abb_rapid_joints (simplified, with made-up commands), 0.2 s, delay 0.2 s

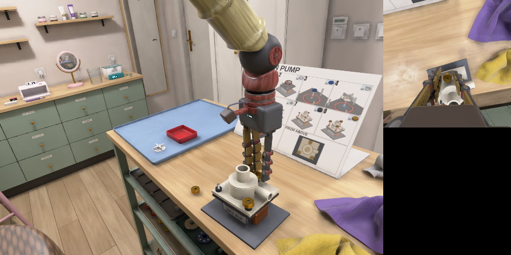R joints 7 22 29 86 1 43 6, 630 -71 101, 1 0 -100, -23 -97 -1, 32. Torso joints 255. Camera 209 -385 466, 54 73 -42, 77 -63 -11
MoveAbsJ [7.0,21.7,29.2,85.7,0.6,42.8,6.0], v10, fine, tool0;
g_MoveTo 32.3;
Set_torso [255.0];

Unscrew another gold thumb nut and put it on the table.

MoveAbsJ [7.4,21.4,29.3,85.9,0.0,42.7,38.7], v20, fine, tool0;
g_MoveTo 18.3;
